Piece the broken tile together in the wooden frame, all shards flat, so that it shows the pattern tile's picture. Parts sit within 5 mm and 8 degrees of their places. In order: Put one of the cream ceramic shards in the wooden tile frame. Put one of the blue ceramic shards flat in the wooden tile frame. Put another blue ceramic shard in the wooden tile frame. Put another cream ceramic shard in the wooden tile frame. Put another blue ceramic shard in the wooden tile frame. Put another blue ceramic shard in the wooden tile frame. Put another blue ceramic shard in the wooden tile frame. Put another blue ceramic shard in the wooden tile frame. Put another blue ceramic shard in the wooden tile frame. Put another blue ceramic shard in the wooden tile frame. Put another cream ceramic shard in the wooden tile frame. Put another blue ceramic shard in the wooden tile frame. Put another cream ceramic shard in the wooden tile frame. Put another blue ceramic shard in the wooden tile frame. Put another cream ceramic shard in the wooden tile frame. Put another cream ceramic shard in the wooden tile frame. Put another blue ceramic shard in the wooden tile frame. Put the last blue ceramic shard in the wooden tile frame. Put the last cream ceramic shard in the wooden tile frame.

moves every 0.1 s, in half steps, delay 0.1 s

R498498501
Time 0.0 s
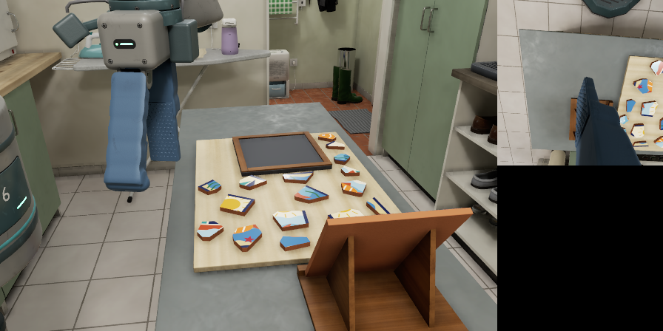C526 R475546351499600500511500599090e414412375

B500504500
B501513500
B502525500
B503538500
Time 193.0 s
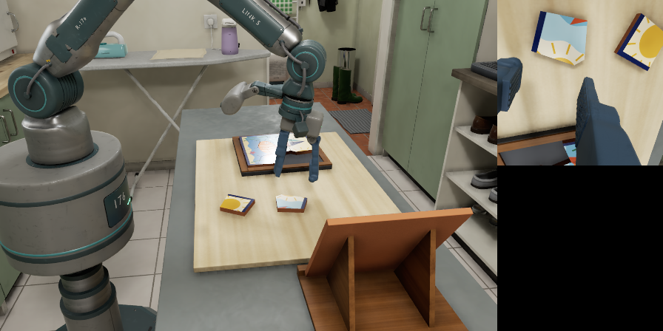C526 R515605456480598503404480521062e450489473

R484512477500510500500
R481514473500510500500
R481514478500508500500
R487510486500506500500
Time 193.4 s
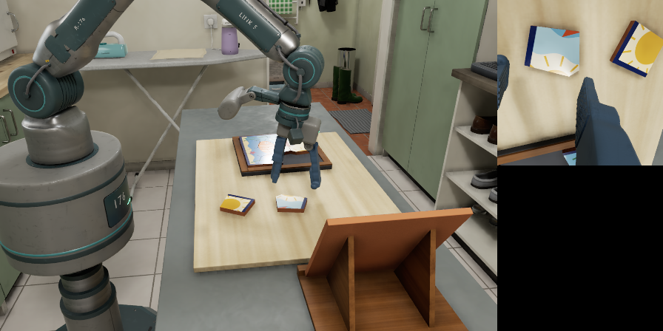C526 R513607452480598504406480526073e450489470

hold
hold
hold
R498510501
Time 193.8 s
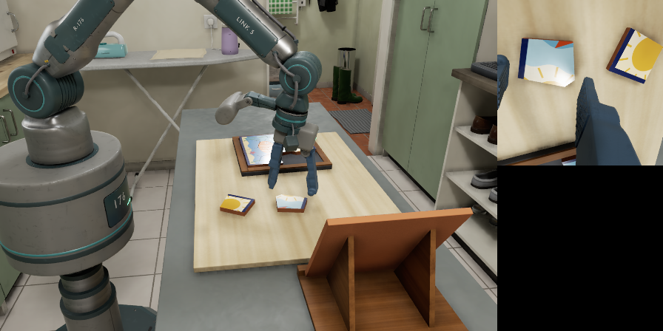C526 R511609450480598505406480528073e450490469

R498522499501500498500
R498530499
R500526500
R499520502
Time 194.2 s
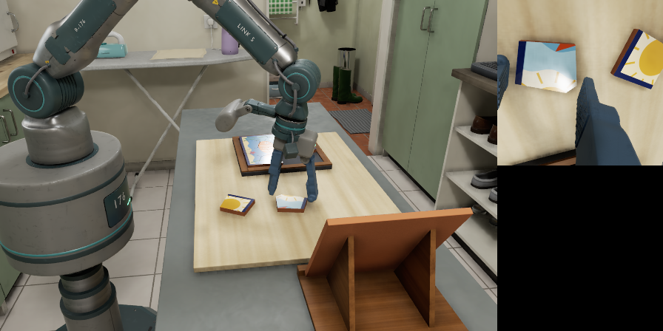C526 R511613450481598505406480528073e451491468

R499512502
hold
hold
R500496500500500500489
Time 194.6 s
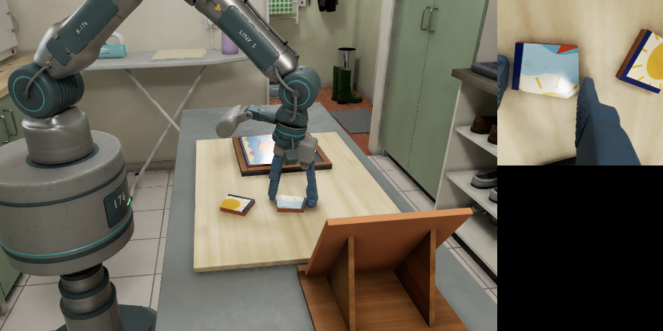C526 R512616450481598505406480528073e453493468

hold
hold
hold
hold
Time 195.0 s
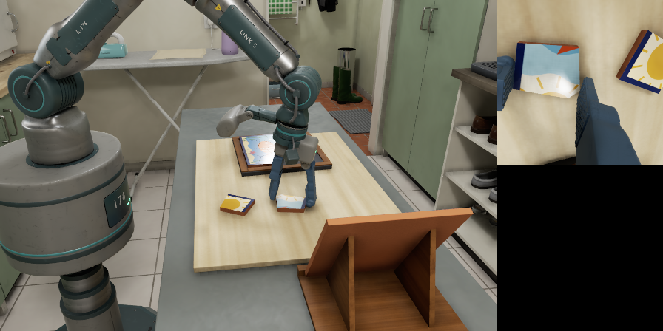C526 R512616450481598505406480528068e453493468

hold
R498498501500500500494
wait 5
R498500499
hold
hold
R498488501
R498476501
R498458501
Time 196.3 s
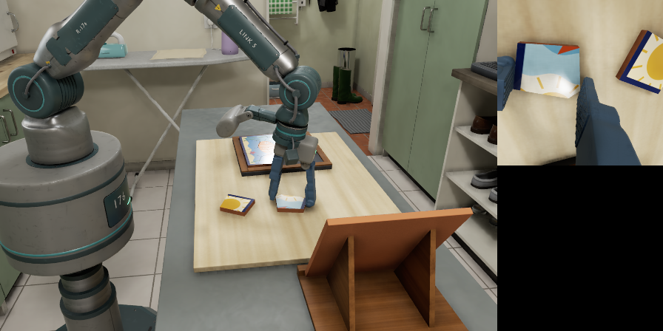C526 R512616450481598505406480528068e452493468

R500450508500504500500
R506452529500516500500
R512464558500532500500
R523480592500552500500
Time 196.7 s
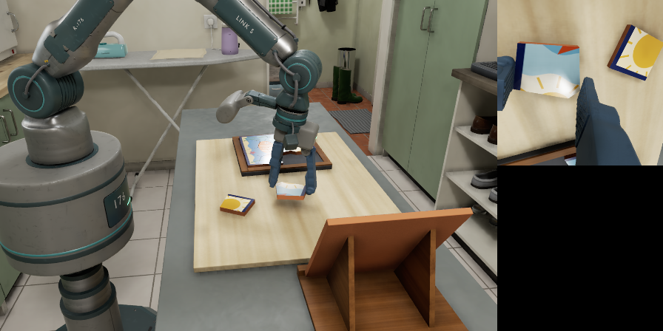C526 R512607452481598506407480532068e449489469

R528492617502568499500
R535498631502576499500
R534498633503578497500
R535498631503578497500
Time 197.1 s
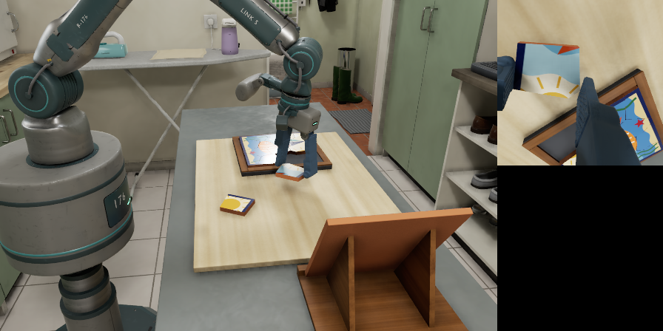C526 R518605473485598513430481569068e450487478

R534500625503574497500
R529504607502562499500
R523508584502550499500
R514506552503532497500
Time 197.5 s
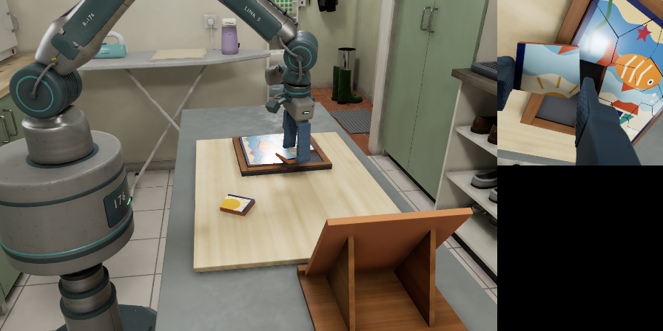C526 R524606495493598518468481593068e451487488

R507502527503516497500
hold
hold
R499498498500500500500
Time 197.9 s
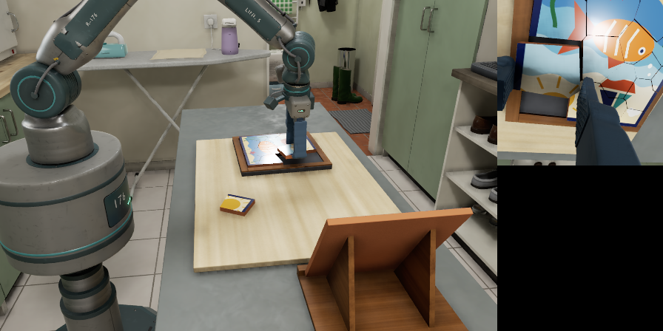C526 R526607505497598520487480597068e451488491

hold
hold
R496498499
hold
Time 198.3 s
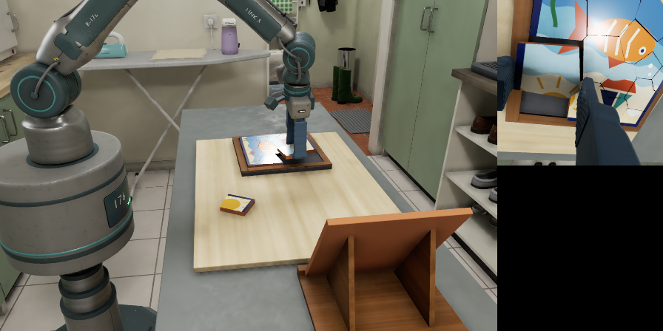C526 R527607505497598520487480597068e451488491

R498504499500502500500
R498512499
R498518499500502500500
R498518499
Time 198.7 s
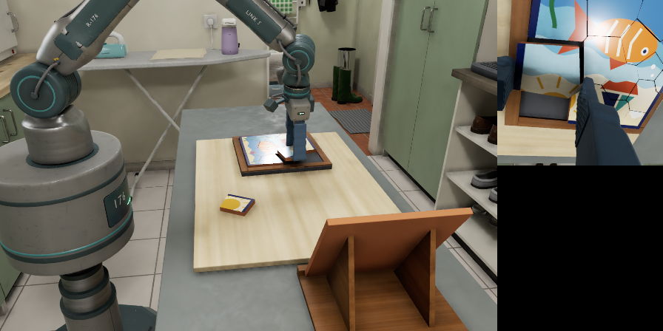C526 R526609505497598520488480597068e452488491

R494512505
R490506512
R490500512
R494502507
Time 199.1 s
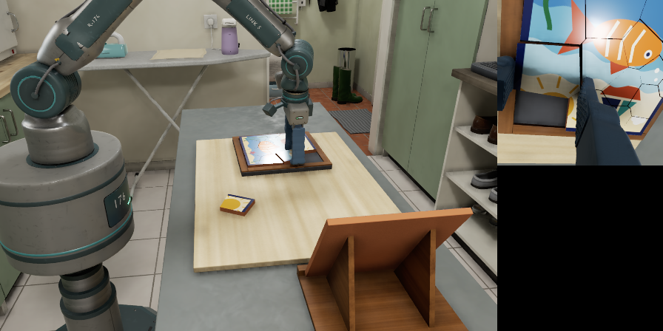C526 R526612506497598520488480597068e452489492

hold
R498500499500500500514
R498500499500500500503
hold
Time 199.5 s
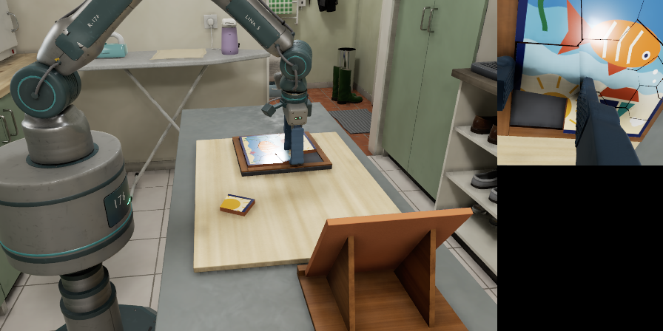C526 R525612507497598519488481597068e452489492

hold
hold
R498498499
hold
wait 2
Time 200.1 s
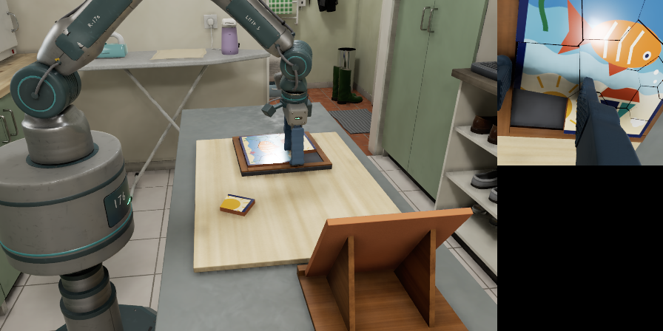C526 R525612507497598519488481597071e453489492

hold
R498490499
R498482499
R498472499
R495466494501494498491
R485468479500478500500
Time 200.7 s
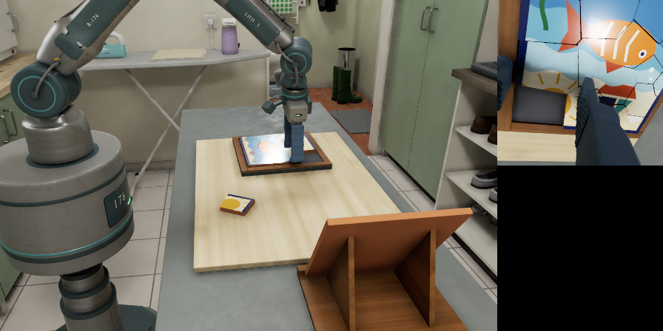C526 R525610507497598519488480597071e451488492

R473476459500458500500
R458488436500432500500
R449494416500410500500
R442496406498400501500
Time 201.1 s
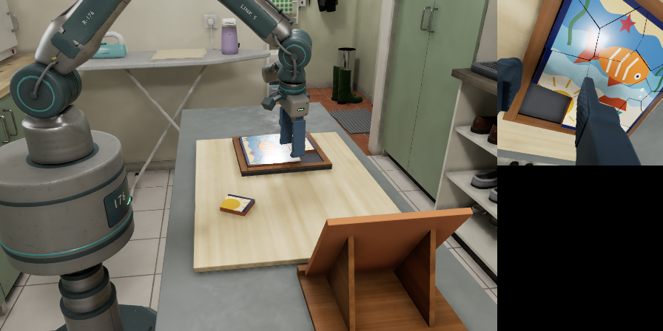C526 R521605500493598518462480590062e448485489

R443498402498398501500
R441498402496398501500
R441498402495396503500
R443496402496396501500
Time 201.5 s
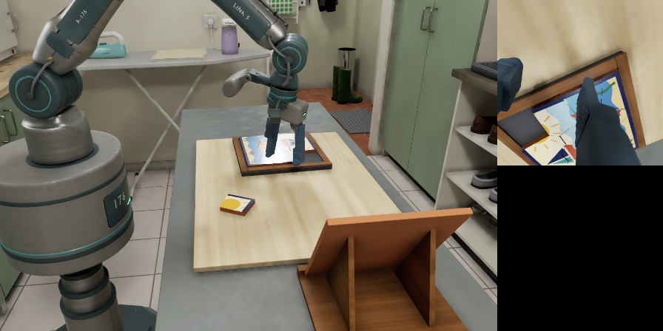C526 R510605480483598510412481543062e446483482

R445498403496396501500
R444498400496398501500
R445498403496398501500
R447500403496398501500
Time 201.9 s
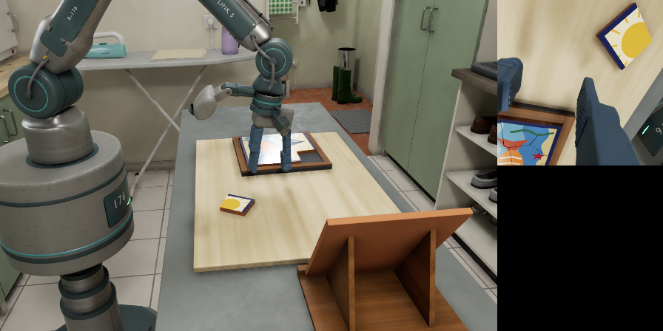C526 R499605461482598496405482474062e440479477

R450504408496402501500
R458510423496416501500
R467516440496434501500
R480514463496460499500
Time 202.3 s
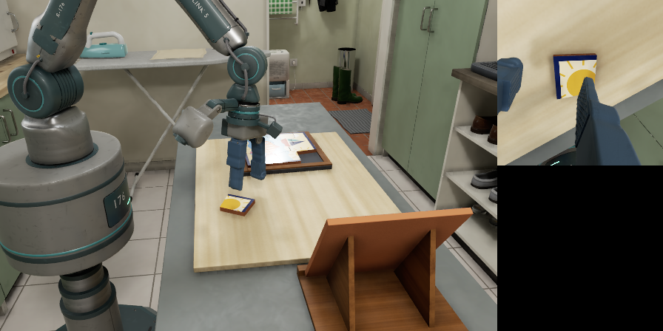C526 R491606444488598486437482424062e433475472

R489508480496480499500
R495502494498492499500
hold
R498498501
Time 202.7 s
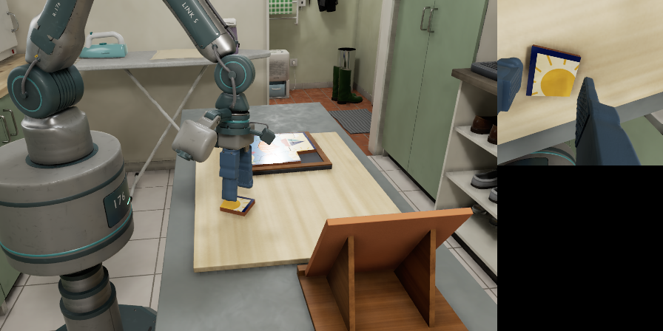C526 R487609437492598483460481411062e432475470

hold
hold
R498510501
R498522501
R498530501
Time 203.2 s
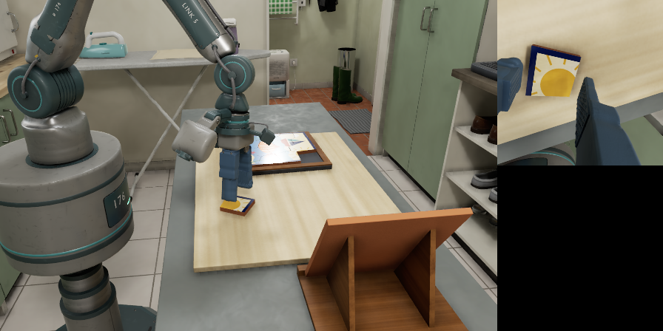C526 R487609437492598482460481411062e432475470

R498528501
R498520501
R498510501
R499502502
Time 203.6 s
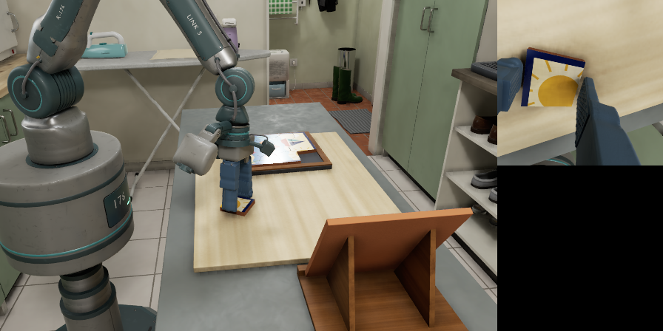C526 R487615437492598482460481411062e436478469

R499500504
hold
R499498502500502500490
hold
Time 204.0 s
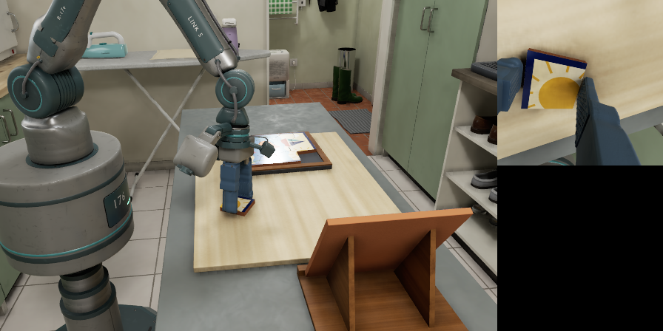C526 R487616437492598482459481411062e436478469

hold
hold
hold
R498498501498498499494
hold
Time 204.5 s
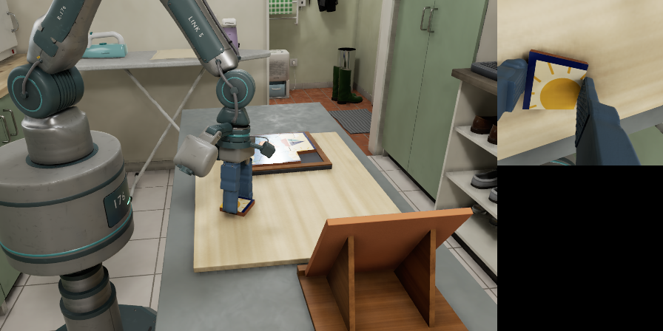C526 R487616437492598483459481411057e437478469

R498498501500500500500
R498498501
hold
R498496501
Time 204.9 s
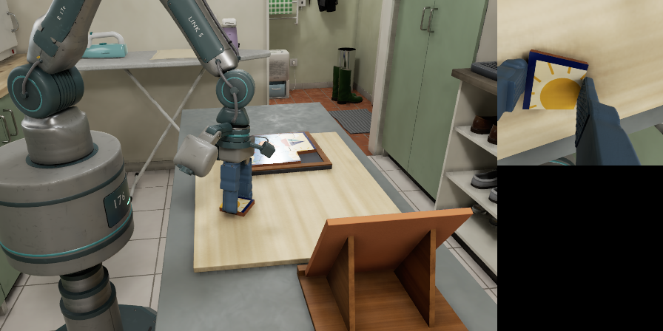C526 R487616437492598482459481411057e437478469

R498486501
R499474502
R499458504
R502450507500502500500
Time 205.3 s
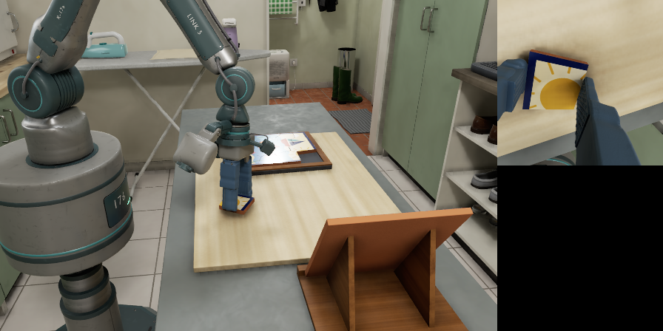C526 R487615437492598482459480411057e435477469

R515454525501512498500
R534464547500524500500
R559480578500538500500
R575492601502548501500
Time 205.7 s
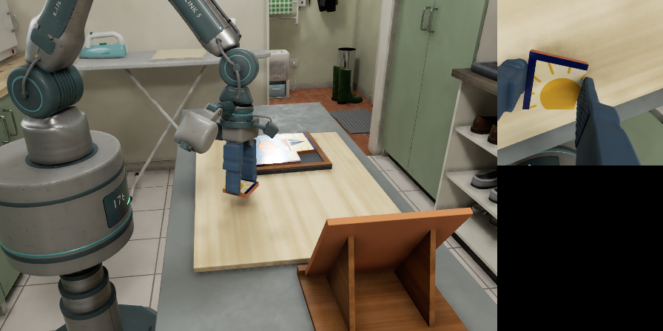C526 R490606442491598483452481415057e432474473

R583500614502554501500
R583498616502556499500
R583498614502558499500
R583498614502558499500
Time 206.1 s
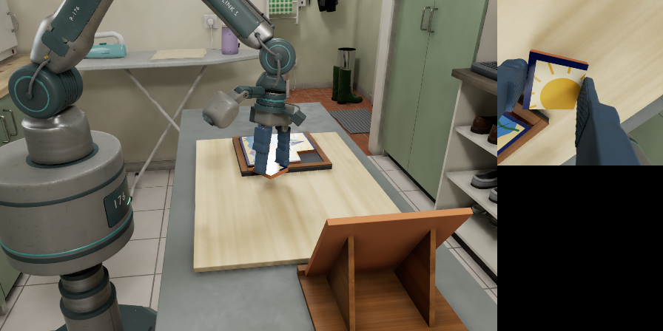C526 R506605463485598486425479437057e443481481

R584502612502556499500
R581502609503552497500
R569506593503544497500
R552508572505536497500
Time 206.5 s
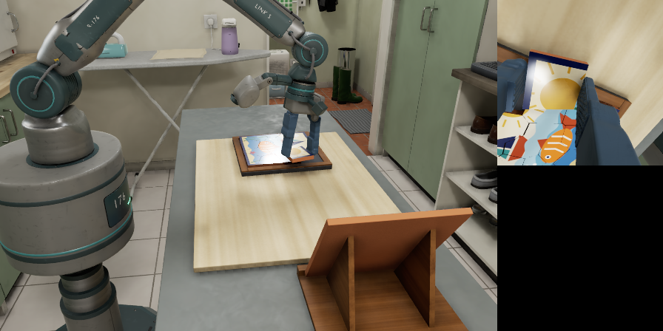C526 R521605483481598492408479467057e454491490

R533508543504524499500
R517504520502512499500
R505500506
hold
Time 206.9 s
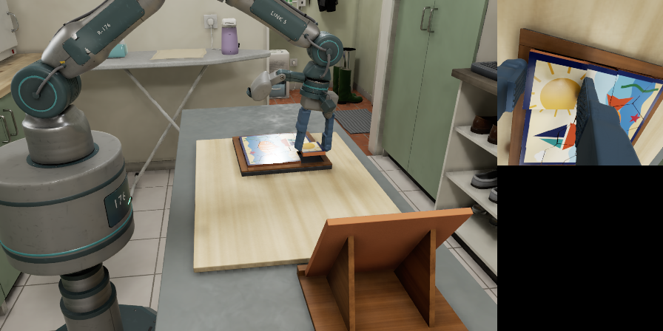C526 R531607496480598497403480488057e460498494

hold
hold
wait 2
R497496497
R497496495
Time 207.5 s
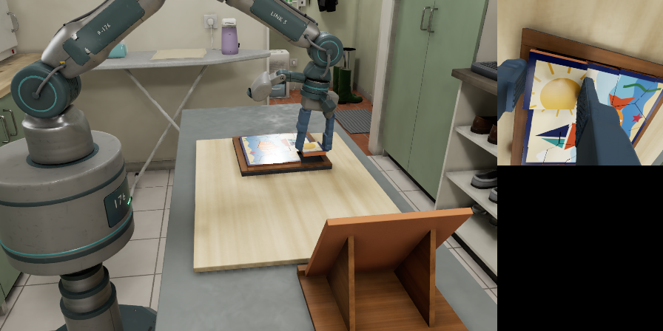C526 R531607497481598497403480489057e460498494

hold
hold
hold
R498506501
R498514501
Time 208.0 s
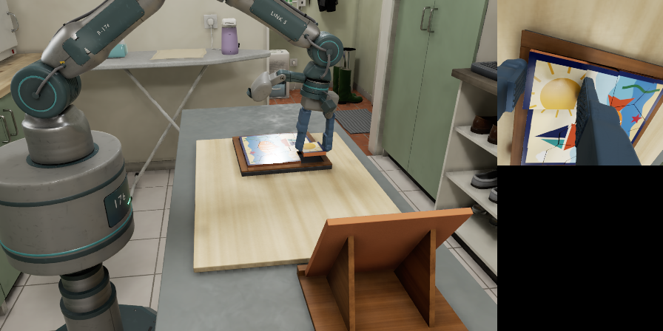C526 R531607496481598497403480489057e460498494

R498520499
R496518499
R493512502
R490504505
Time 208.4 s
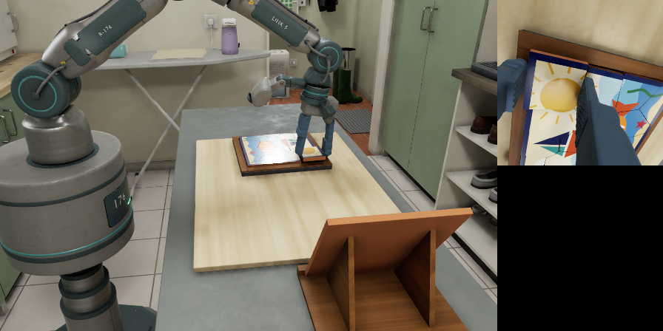C526 R531611496480598497403480489057e461500494

R491498504
R494498500
hold
R498500499500500500514
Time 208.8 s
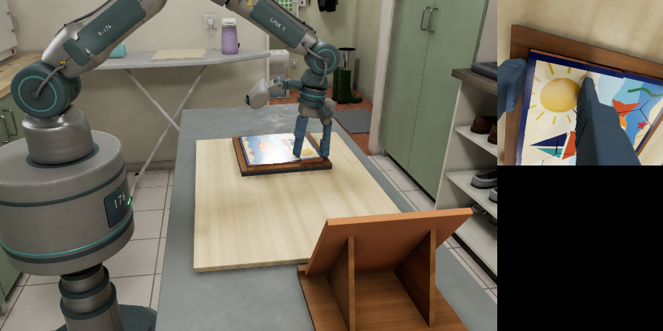C526 R530612497481598497403481489057e461499494

R498498499501500498503
hold
hold
hold
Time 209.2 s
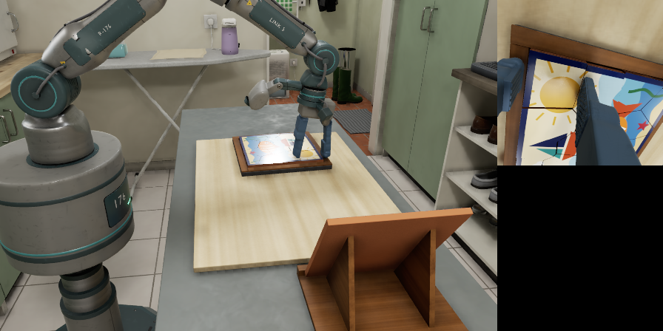C526 R530612497481598498402481488060e460499494

hold
hold
R498476499
R498452499
R499422498
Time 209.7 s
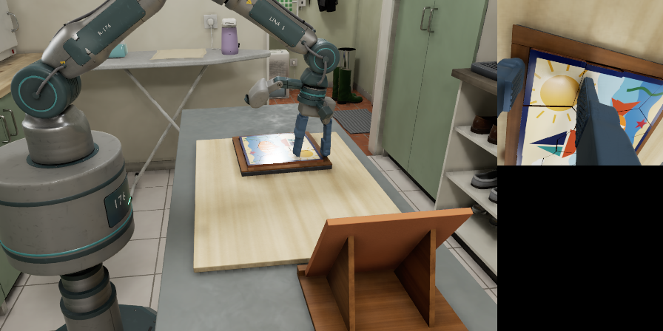C526 R530611497481598498403481488060e460499494

R498408493500500500530
R500414477499500496500
R504434457501500490500
R508464431503500484500
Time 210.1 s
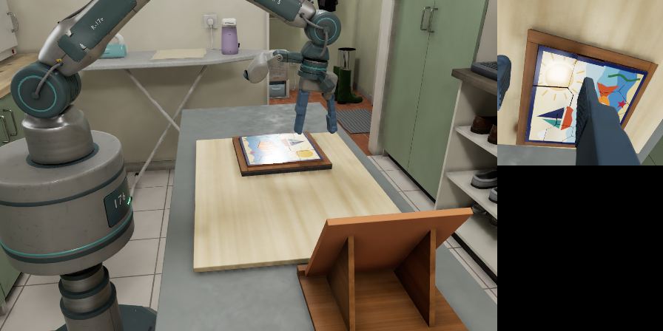C526 R530594494484599497402483488083e455492493

R512486416504500480500
R512498418502500480500
R509496434501500484500
R504496459499500489500
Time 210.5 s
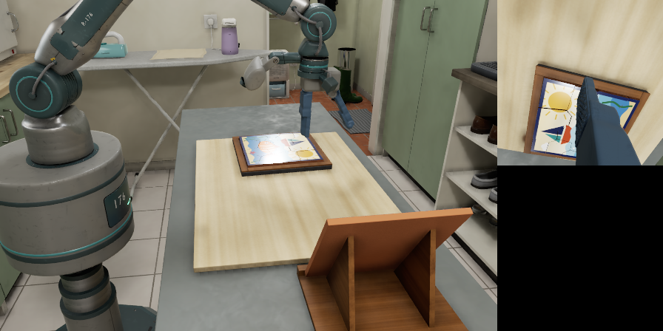C526 R533591479497600500401497488090e450486486

R502498480500500494500
R500498494
hold
hold
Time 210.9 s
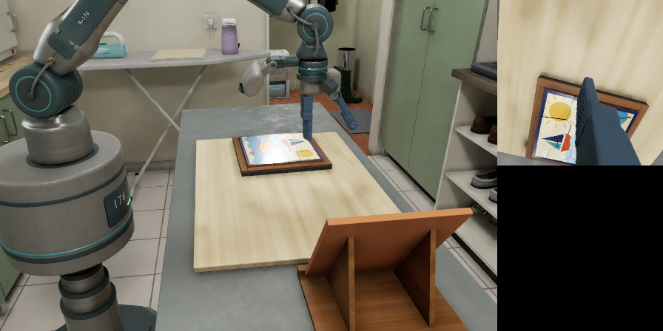C526 R534591475500600500401500488090e448485483

hold
hold
hold
R497498503
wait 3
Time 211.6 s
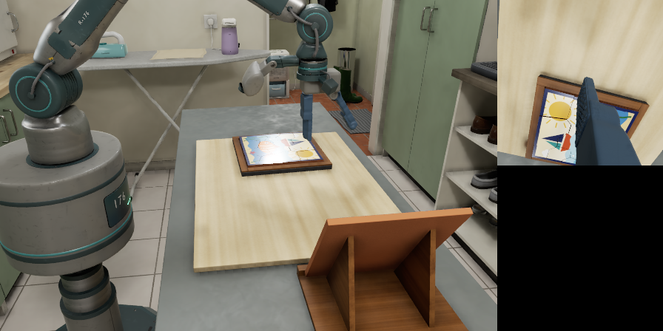C526 R534591475500600500401500488090e448485483

hold
hold
hold
hold
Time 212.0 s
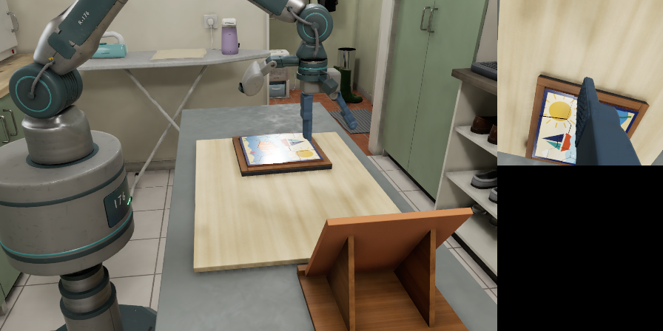C526 R534591475500600500401500488090e448485483

hold
hold
hold
hold
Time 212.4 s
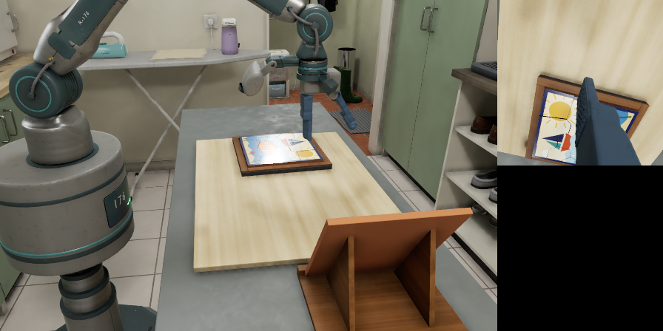C526 R534591475500600500401500488090e448485483

done
